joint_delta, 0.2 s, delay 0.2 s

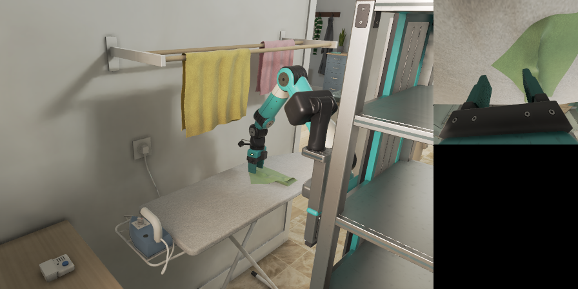R joints 7 38 117 0 26 -19, 637 -150 952, -1 0 -100, 21 -98 0, 60. Torso joints 749. Camera -253 935 1627, 68 -63 -37, -68 -74 2

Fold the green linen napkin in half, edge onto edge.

R481550511499435583485
